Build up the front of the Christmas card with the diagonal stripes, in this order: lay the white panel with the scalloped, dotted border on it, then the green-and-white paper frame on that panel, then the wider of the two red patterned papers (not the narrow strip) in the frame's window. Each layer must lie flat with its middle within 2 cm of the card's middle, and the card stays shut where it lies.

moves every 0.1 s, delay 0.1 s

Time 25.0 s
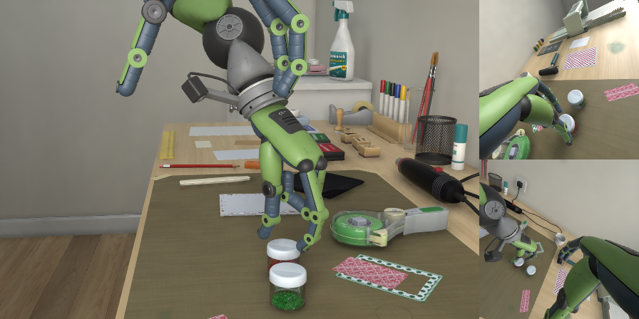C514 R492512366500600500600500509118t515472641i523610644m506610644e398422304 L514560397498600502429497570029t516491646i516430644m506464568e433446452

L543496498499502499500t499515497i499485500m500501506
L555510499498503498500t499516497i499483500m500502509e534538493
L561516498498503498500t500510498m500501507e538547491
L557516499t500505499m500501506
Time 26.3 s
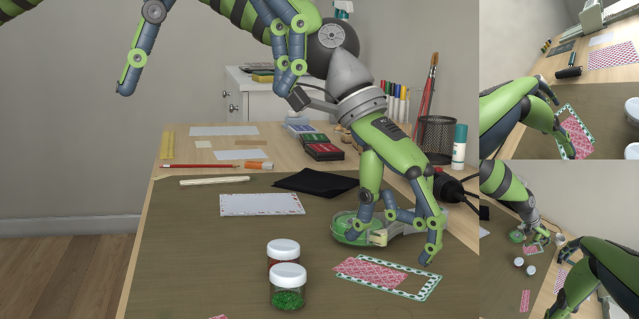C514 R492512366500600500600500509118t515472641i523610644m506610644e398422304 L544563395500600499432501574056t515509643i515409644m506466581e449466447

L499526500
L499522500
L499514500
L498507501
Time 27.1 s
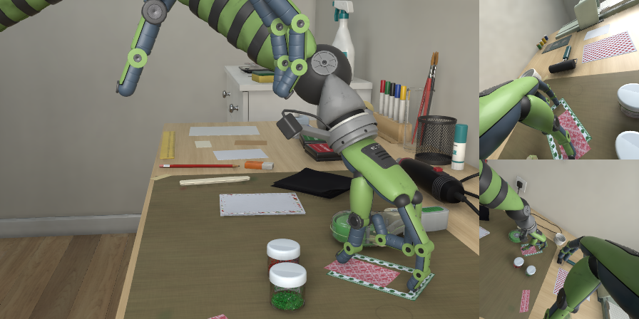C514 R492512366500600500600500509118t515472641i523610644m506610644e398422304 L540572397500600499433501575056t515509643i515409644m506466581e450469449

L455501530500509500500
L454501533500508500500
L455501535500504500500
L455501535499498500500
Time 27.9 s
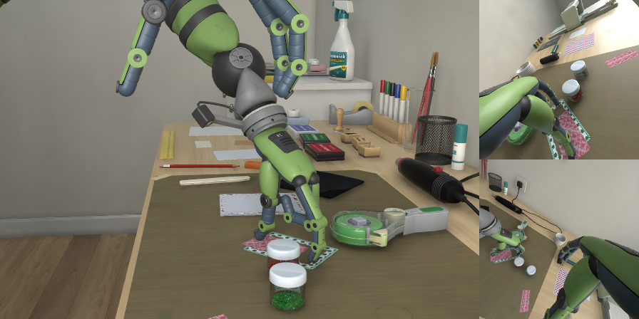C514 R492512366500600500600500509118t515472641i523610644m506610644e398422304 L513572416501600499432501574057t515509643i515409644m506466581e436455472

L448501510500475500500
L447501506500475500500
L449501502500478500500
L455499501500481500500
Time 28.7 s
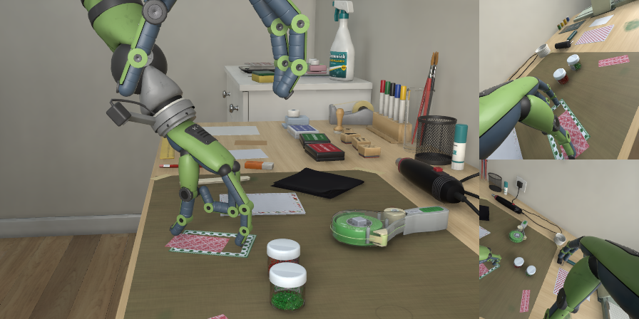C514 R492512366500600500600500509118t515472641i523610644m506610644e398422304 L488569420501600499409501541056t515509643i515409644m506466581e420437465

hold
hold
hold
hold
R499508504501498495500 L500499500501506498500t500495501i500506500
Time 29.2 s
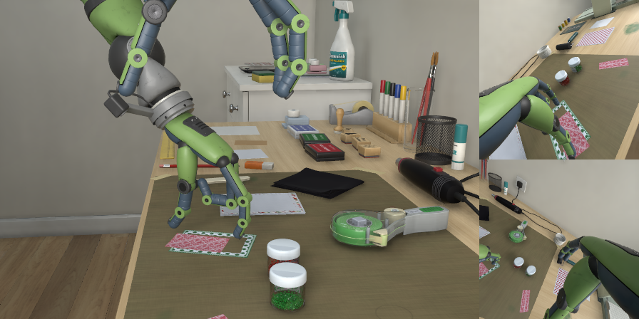C514 R492512366500600500600500509118t515472641i523610644m506610644e398422304 L488567420501600500408501540056t515509643i515409644m506466581e417435464

R498517507501496490500e498498505 L500499500502511496500t500489502i500512500
R497525511501494486500e498497508 L500499500503515495500t500489502i500512500
R496528513502491484500e500497511 L500499500504517495500t500488502i500512500
R496530515501487487500 L500499500504519494500t499488501i500512500
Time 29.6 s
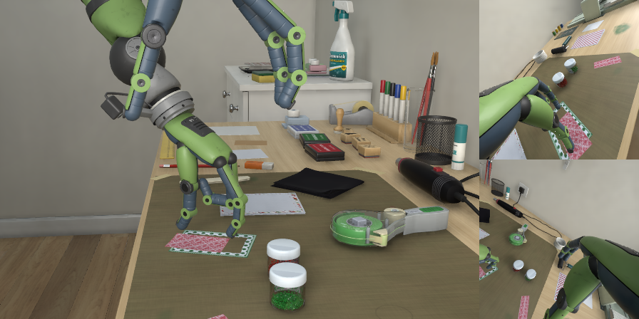C514 R493517368510599501599490513118t515472641i523610644m506610644e398422305 L488567420504600502414503550040t515499645i515421644m506466581e418436467

R497533515500482490500 L500499500505522493500t499488501i500512500
R498534516498478494500 L500498501505524493500t499488501i500512500
R499533516495473499500 L500498500506528492500t499488500i500512500
R499530514494472503500 L501498501506529492500t499488500i500505500
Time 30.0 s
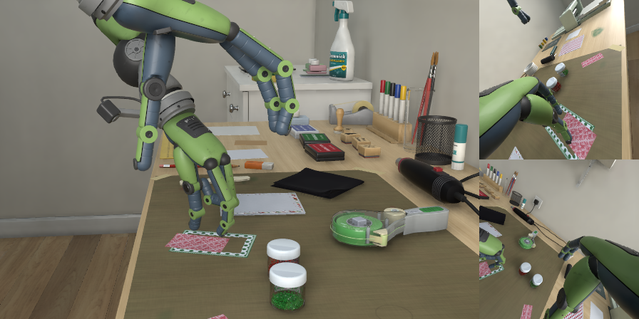C514 R493528373521598503592479532118t515472641i523610644m506610644e401422309 L489567420512599505429505570021t516486647i515436644m506465581e418439474

R500522510494477505500 L501499501505525493500t499495500i500505500
R500516507495483505500 L500499501504519494500t499495500
R499512505496487505500e504498526 L499499500503514496500i501505499m500501500
R501508505497489503500e499495536 L499499500502511496500t499500500i500501500
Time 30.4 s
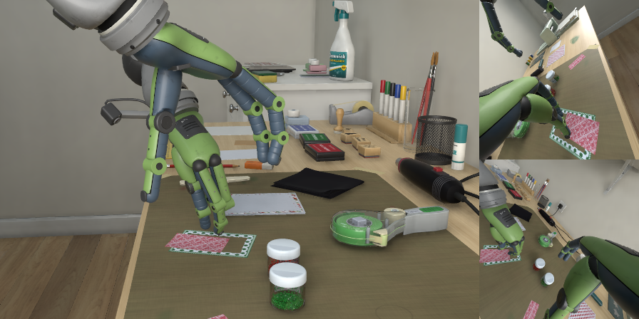C514 R493536377515599501582487556118t515472641i523610644m506610644e407423312 L490566421522597506451505587010t516479647i515442644m506465581e419444484

R503505506498489502500e495495543 L500499500502511497500t499499500i500502499
R503504506497489502500e495497546 L500499500502512496500t499493500i500506498m501501498
R502510507495484505500 L500498501504518495500t499500500i499500500m500501501
R501517509492477508500 L500499501505524493500t499496500i500503499m500501500
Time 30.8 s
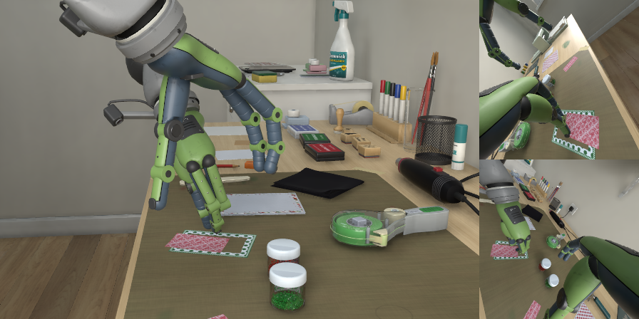C514 R494538379512599500575491566118t515472641i523610644m506610644e407422324 L490566421527596506463505593005t516476647i515446642m506465580e419447488

R501523511490472510500 L501499502507530491500t499500499i500496501m500501501
R501525513489469510500 L501499502507533490500t499498500e502528532
R502528515489469511500 L501498502507534490500
R502530518489469511500 L501498502507533490500
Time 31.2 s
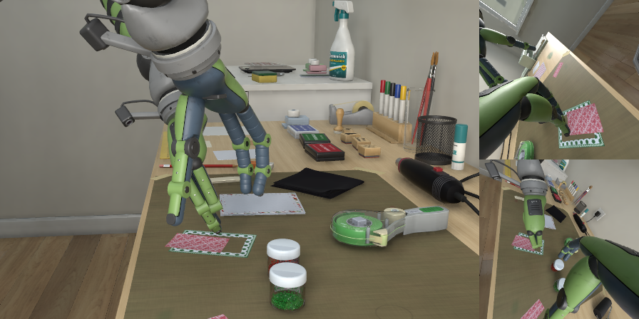C514 R494545382503600491551506586118t515472641i523610644m506610644e412425341 L491566421537593502495500600007t516476647i515443643m506465580e419454497

R503533523491473509500e534531545 L501499501505525493500
R504533527493478507500e531531541 L500499501
R504531531496486505500
R504527530
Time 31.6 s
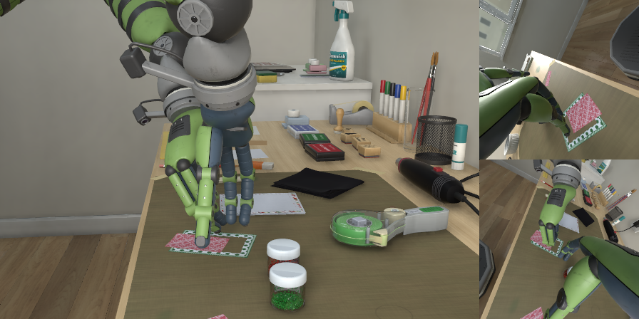C514 R495556389497598481523519595118t515472641i523610644m506610644e423434355 L492566421544590496521494598007t516476647i515443643m506466581e420461504

R503519523
hold
hold
hold
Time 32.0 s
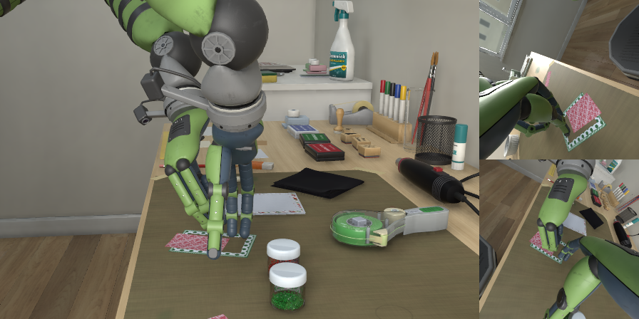C514 R496562396495598479519521596118t515472641i523610644m506610644e428440362 L492565421544590496521494598007t516476647i515443643m506466581e420461504

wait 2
R499500499
hold
L500499498
hold
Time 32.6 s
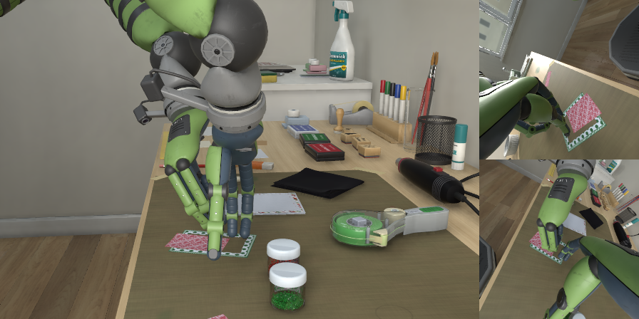C514 R496562396496598480519521596118t515472641i523610644m506610644e428441362 L492565421544590496521494598007t516476647i515443643m506466581e420461504

hold
hold
R500506499 L499506499
R500514498 L499512499500499499500
R500518498 L499517499
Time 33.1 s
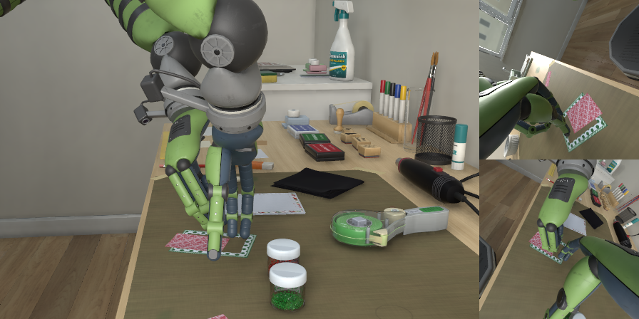C514 R496562396496598480519521596118t515472641i523610644m506610644e428441362 L492566421544590496521494598007t516476647i515443643m506466581e420461504

R499517499 L499516499
R498512500 L499511499
L498507499
R499503499 L491502501
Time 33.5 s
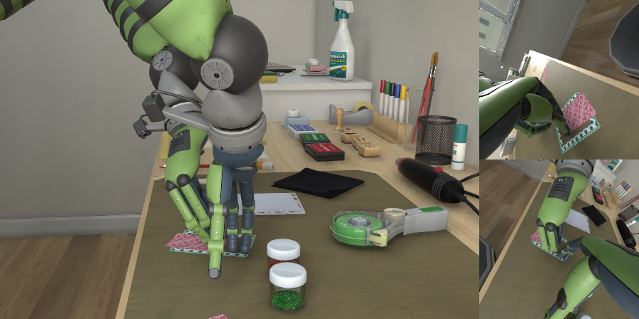C514 R496568396496598480519521596118t515472641i523610644m506610644e431443362 L492571421544590496520494598007t516476647i515443643m506466581e422464504

L484501502t499498500i500502500
L476501504t499494500i500505499m500501497
L472501505t500491500i501507498m500500496
Rm500501501 L473501505t500492500
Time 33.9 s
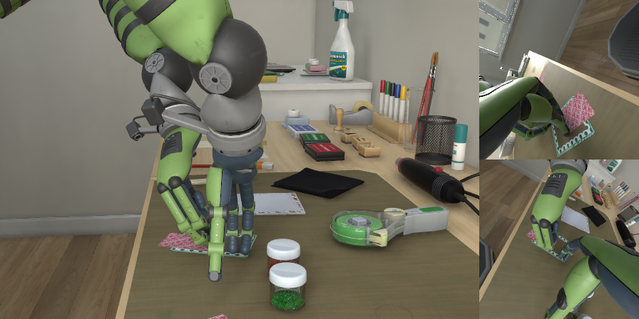C514 R496568396496598481519519596118t515472641i523610644m506610643e432443361 L488571421545589496520494598005t515475647i515445643m506466580e421462505

L478501504t500495500m501500496
Ri500501500m500502501 L486501502t500505500i499494502m501501502
L492500500t500507499m501502503
L497495500m500501502
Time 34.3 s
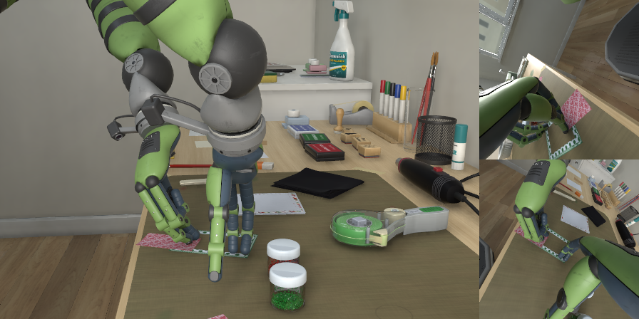C514 R496568396496598481519519596118t515472641i523610644m506610644e432443361 L481571423545589496520494598000t515472647i516448642m506465578e417460506

L496490500500500501500t498504499i499497501m500501501
L486488502m500501501
Rm499503500 L476490503t499501500
L477494503t499500500
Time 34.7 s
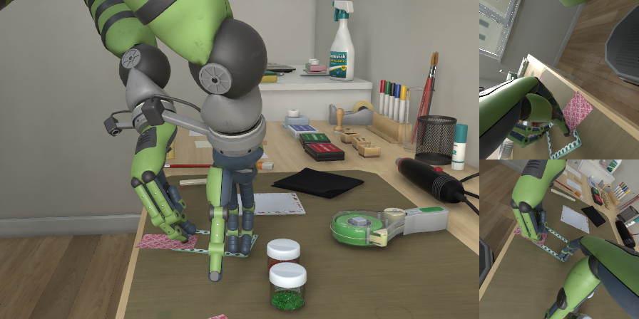C514 R496568396496598481519519596118t515472641i523611644m506609644e432443361 L480569423544590496520494598007t516476647i515443644m506466580e415458507

L485497502t499499500
Ri500499500 L494498500
hold
hold
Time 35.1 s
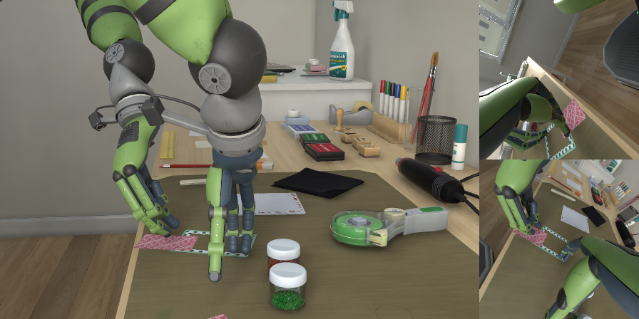C514 R496568396496598481519519596118t515472641i523611644m506610643e432443361 L474568424544590496521494598007t516477647i515443644m506466581e410456508

hold
L500501495501497500500
L500503492500494500500
Rm500503501 L500507491
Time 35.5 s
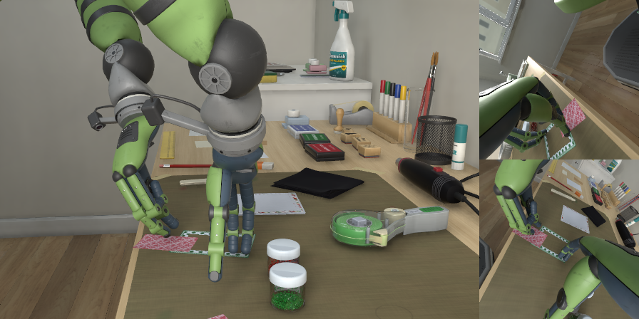C514 R496568396496598481519519596118t515472641i523610644m506610643e432443361 L474568424544590497519494598007t516476647i515443644m506466581e411456507

L499510494500496500500
L499510497
L498506499
L491502503
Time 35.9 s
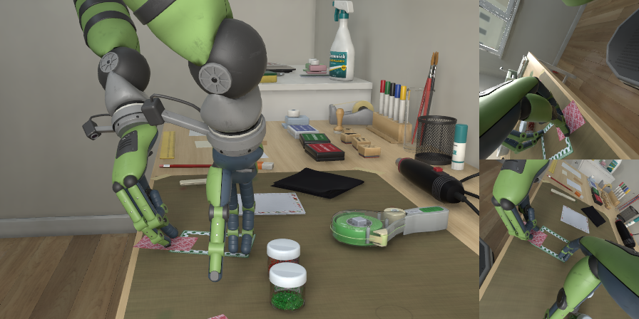C514 R496568396496598481519519596118t515472641i523610644m506611644e432443361 L474571422544590499515494599007t516477647i515443644m506466581e414454503

L483501508
Rm500502500 L477501518
L476501529t498498500
L480501538
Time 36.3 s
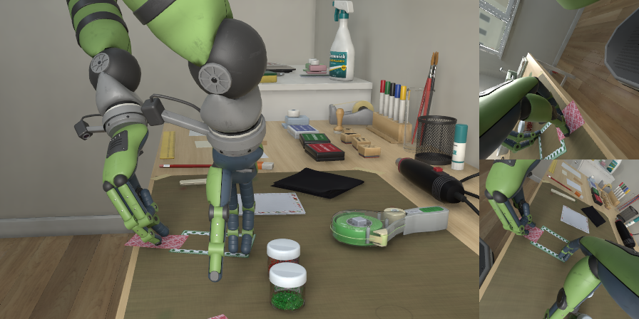C514 R496568396496598481519519596118t515472641i523610644m506611644e432443361 L469571425545590499515494599007t516476647i515443644m506466581e411453505

L485501543
L490501544500499500500i501499501
R499500499 L493501544
R500491498498499500500 L494501540
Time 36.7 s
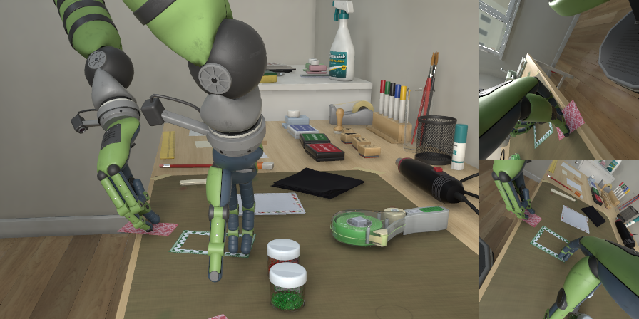C514 R496568396496598481519519596118t515472641i523610644m506611644e432443361 L465571438545589499514494599006t516476647i515442644m506466581e399457515

R500480496498498500500e489493503 L496502534
R498467484499498500500e483485493 L497502523
R495458469m500498500e479477481 L498500512t499500500
R492455454501502500500e476472469 L499491505
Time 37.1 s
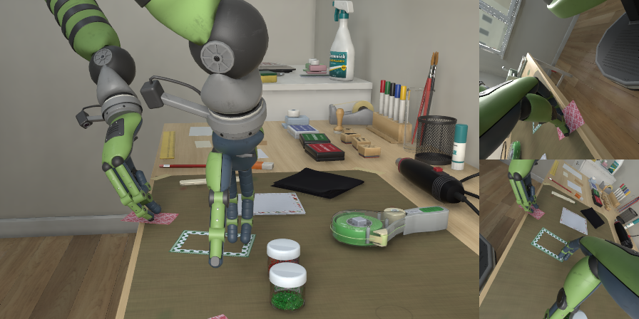C514 R496562394497598480517521596118t515472641i523610644m506613644e429441361 L464571448545589499514495599006t516476647i515442644m506466581e389461523

R490456447501506500500 L502482499501500502500
R489460444502512499500 L514479487501499506500i499501500
R488464445503517499500 L527481474501498512500i499501499
R488469448504520498500 L539487464501497517500
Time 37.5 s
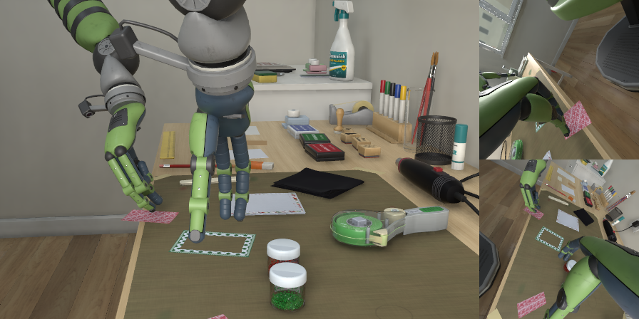C514 R493548378496598482525519595118t515472641i523610644m506611644e421432350 L466567447541591499514495599007t516476647i515442645m506466581e388459522

R488474451505522498500 L545491459500497519500
R488477455505523498500e468481462 L546494457500497520500
R488479456505524498500e468484464 L547496457500497520500
R488479457505524498500e467486465 L547497457501496520500
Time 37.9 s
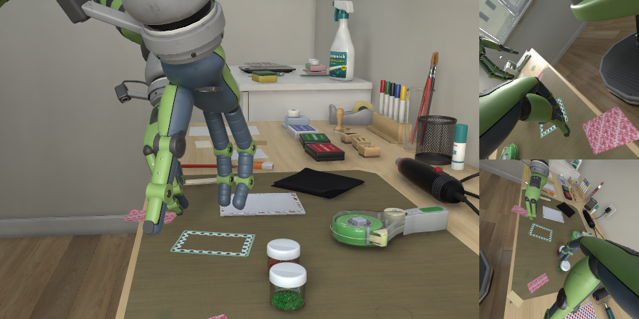C514 R490540363495599489548512587118t515472641i523610644m506611644e410424335 L479565435521598501511497599006t516476647i515443644m506466581e408460513

R489480459505522498500e468489466 L545497459501496519500
R492485470503516498500 L532498469501497514500
hold
L505499494
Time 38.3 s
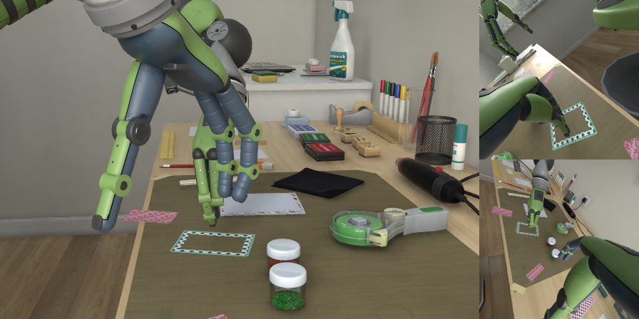C514 R486534351495600495566507574118t515472641i523610644m506611644e400420324 L491564423501600502508498600006t516476647i515443644m506466581e428467501

R499498499500501500500
R499499500
hold
L499502500t499506500i500493500
L499506500t499512499i500488500
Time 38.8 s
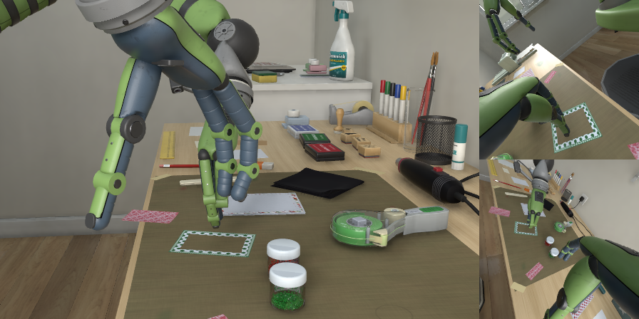C514 R486534350495600495568507573118t515472641i523610644m506611644e398420323 L492564422500600502508498600006t516476647i515443644m506466581e430468499

L499510500t499516499i500484500
L499513500
L499514500
L500515500
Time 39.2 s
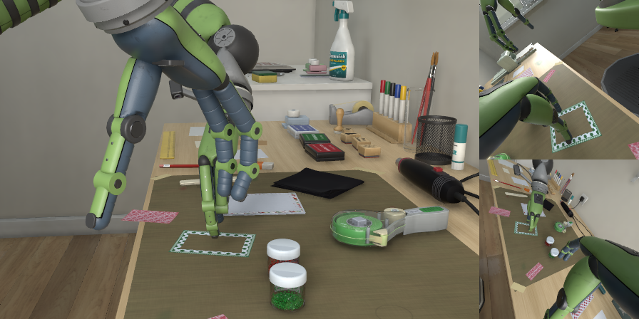C514 R486534351495600495568507573118t515472641i523610644m506611644e398420323 L492567422500600502508498600027t516489646i515427644m506467581e431469499

L500513500
L500509500
L494504499t499501500
L486501499
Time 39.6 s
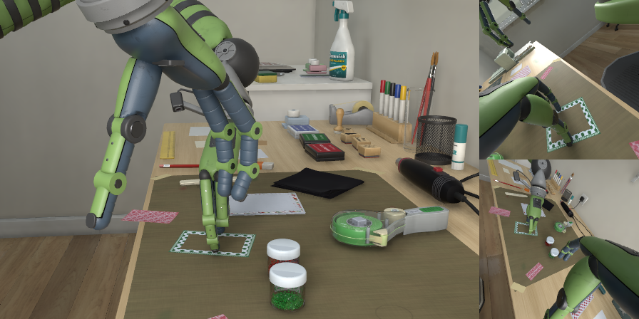C514 R486534351495600495568507573118t515472641i523610644m506611644e398420323 L492571422500600502508498600030t516492646i515426644m506467581e432472499

L475501498499501500500
L467501498499502500500t499500500
L461501497499503500500
L458501497500503500500t498500500
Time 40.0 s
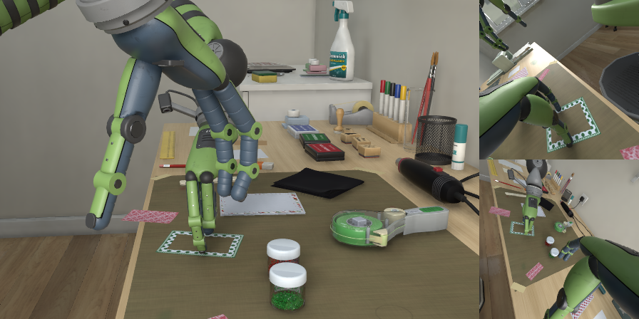C514 R486534351495600495568507573118t515472641i523610644m506611644e398420323 L486571422500600502509498600031t516493646i515426644m506467581e430469501

L459501497500503501500
L463501498
L472501498499502501500
L482501499
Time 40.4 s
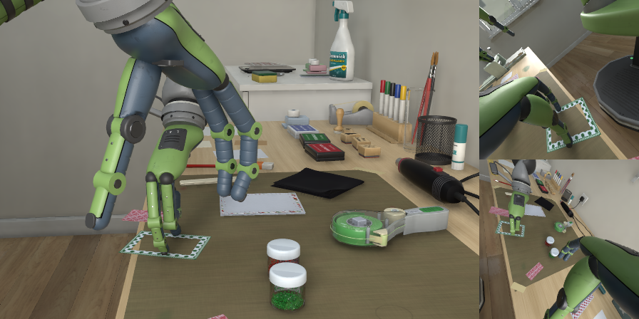C514 R486534350495600495568507573118t515472641i523610644m506611644e399420323 L474571421501600502512498599031t515493646i515426643m506467581e425465502

hold
hold
hold
hold
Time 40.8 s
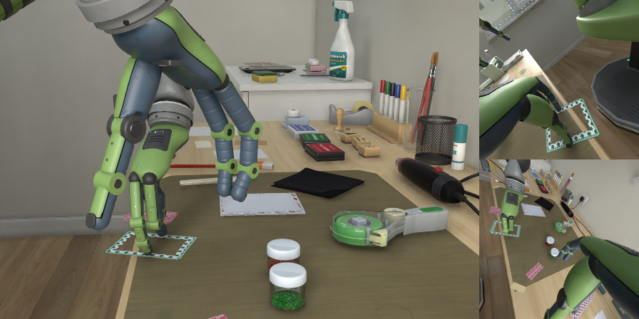C514 R486534351495600495568507573118t515472641i523610644m506611644e399420323 L470571421500600502513498599031t515493646i515426644m506467581e423464503

L496490499502501499500
L493480497505504497500
L486477493512509492500
L480482489518514488500t499500500
L475489486523517484500t499500500
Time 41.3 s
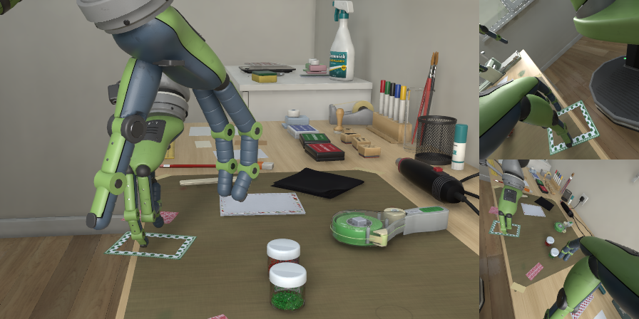C514 R486534351495600495568507573118t515472641i523610644m506611644e398420323 L468567420503600507517493598031t515493646i515426644m506467581e421458500

L473493485525519483500t499500500
L471494486525520483500t499500500
L471495486525520483500
L471495487526520483500
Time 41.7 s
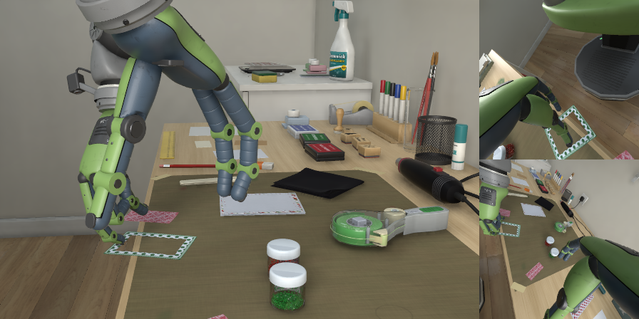C514 R486534350495600495568507573118t515472641i523610644m506611644e398420323 L461564417525592529532464588031t515492646i515426644m506467581e418442482

L471496487526520482500
L472497488526520482500t499501500
L473500489525520482500
L475507491525519482500
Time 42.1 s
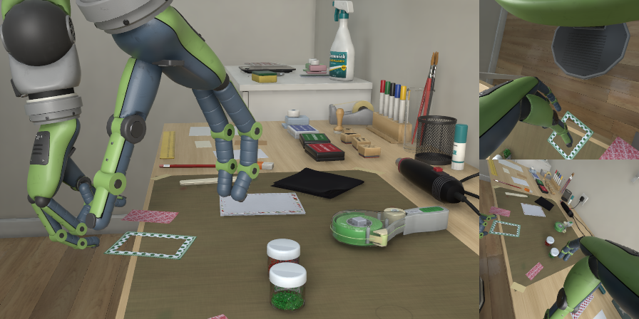C514 R486534350495600495568507573118t515472641i523610644m506611644e399420323 L453562414550574545539435565031t515492646i515426644m506467581e414433462

L479516492525519483500
L484529495524518483500
L491538497522517484500
L500537502517514487500
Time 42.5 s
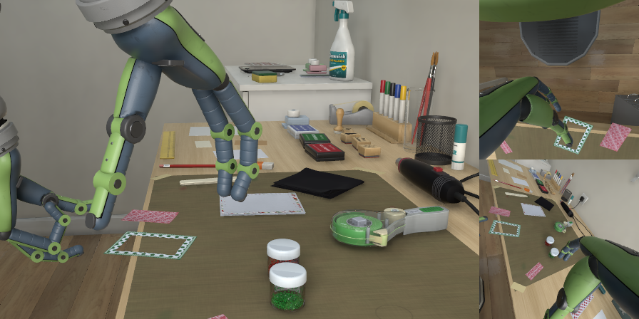C514 R486534350495600495568507573118t515472641i523610644m506611644e399420323 L448565412572549549535413535031t516493646i515426644m506467581e419434440

L509528506512510491500
L516516511
L519508513503503498500
L515503510
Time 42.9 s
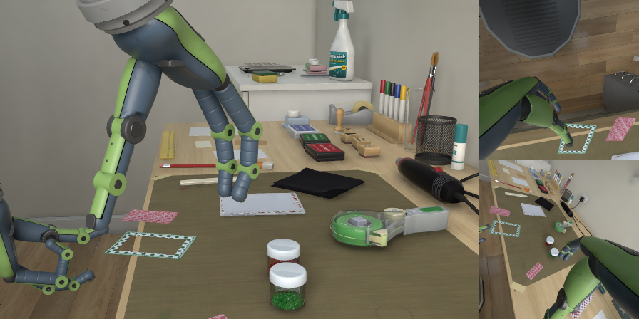C514 R486534350495600495568507573118t515472641i523610644m506611644e399420323 L450574413583531546527405516031t516493646i515426644m506467581e429445422

hold
hold
hold
hold
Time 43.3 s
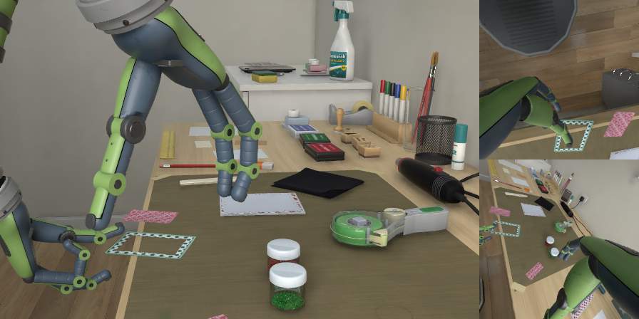C514 R486534350495600495568507573118t515472641i523610644m506611644e399420323 L454575415584531545527405515031t516493646i515426644m506467581e431446424

hold
R499499500
L499499502
hold
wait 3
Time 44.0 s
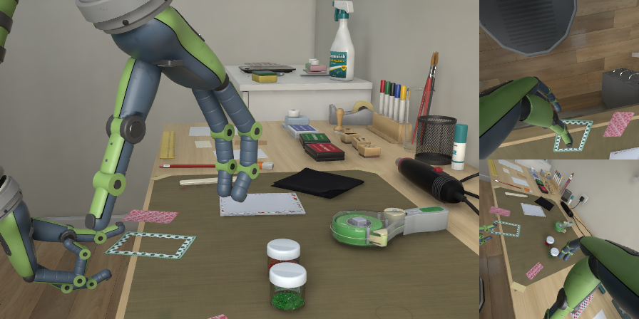C514 R486534350495600495568507573118t515472641i523610644m506611644e399420323 L454575416584531545527405515031t516493646i515426644m506467581e431446424

Lt499496500i500505500
hold
Lt499496500
Lt499495500i500504500
Lt499495500i500504500
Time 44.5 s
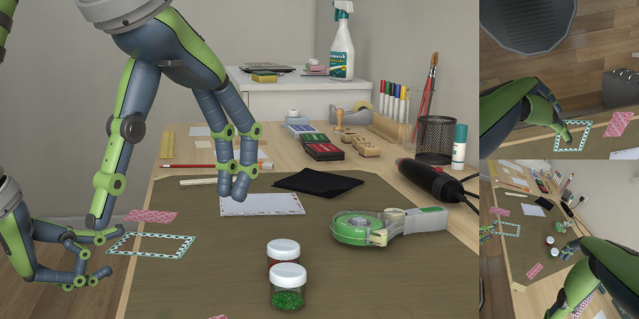C514 R486534350495600495568507573118t515472641i523610644m506611644e399420323 L454575416584531545527405515025t516489646i515431644m506466581e431446424

Lt499495500i500504500
Lt499495500i500504500
Lt498495500i500504500
Lt498495500i500504500
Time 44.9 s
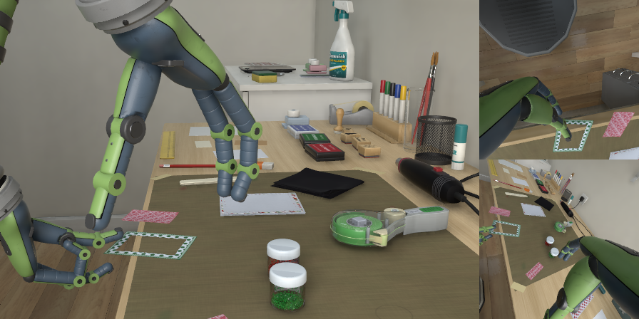C514 R486534350495600495568507573118t515472641i523610644m506611644e399420323 L454575416584531545527405515017t516483647i515436644m506466581e431446424

Lt499495500i500504500
Lt499495500i500504500
Lt499495500i500505500
Lt499495500i500505500
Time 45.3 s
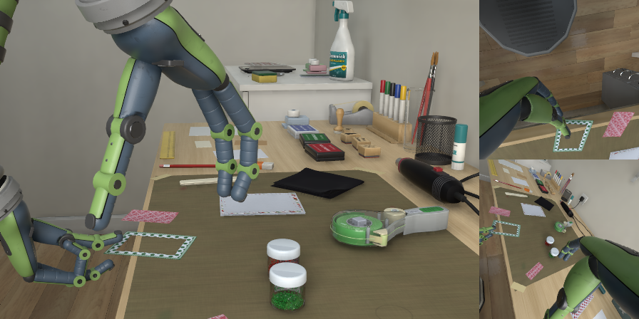C514 R486534350495600495568507573118t515472641i523610644m506611644e399420323 L454575416584531545527405515011t516479647i515440644m506466581e431446424

Lt499495500i500505500
Li500505500
Lt499496500i500505500
Lt499496500i500505500
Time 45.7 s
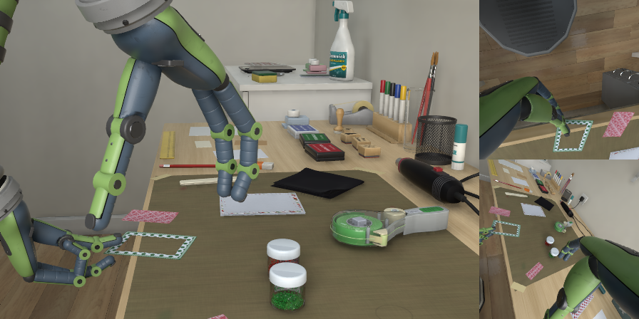C514 R486534350495600495568507573118t515472641i523610644m506611644e399420323 L454575416584531545527405515005t516476647i515446644m506466581e431446424

Li500505500
Lt499496500i500505500
Li500505500
Lt499497499
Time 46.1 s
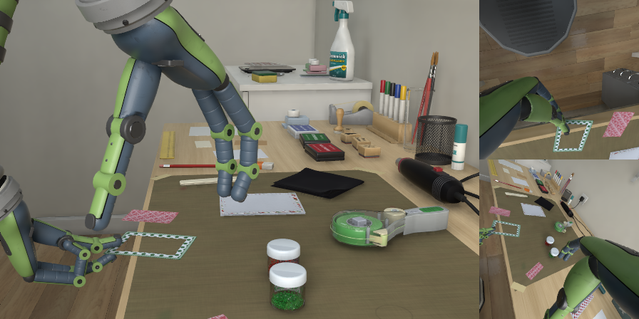C514 R486534350495600495568507573118t515472641i523610644m506611644e399420323 L454575416584531545527405515000t516473647i515452644m506466581e431446424

Lt499497499i500505500
Lt499500500i500502499
Lt499495500i501507497m500501498
Lt499490500i501510496m500500496
Lt499489500i501510496
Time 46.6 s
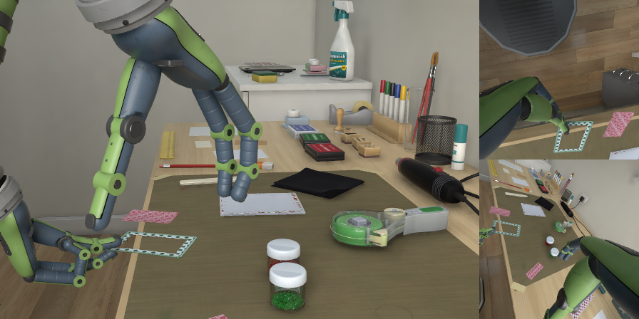C514 R486534350495600495568507573118t515472641i523610644m506611644e399420323 L454575416584531545527405515000t516473647i516457644m506466581e431446424

Lm500500496
Lm500500496
hold
Lt499491499m501500496
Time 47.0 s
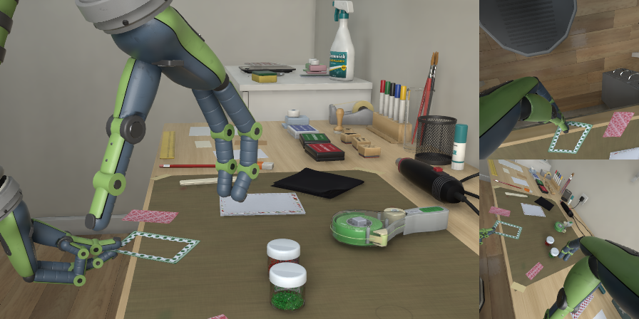C514 R486534350495600495568507573118t515472641i523610644m506611644e399420323 L454575416584531545527405515000t516470647i515457644m506465578e431446424

hold
Li502510495m500500496
Li502511495m500500496
Lt499490499
Lm500500496
L499497500
L499490500i502511495
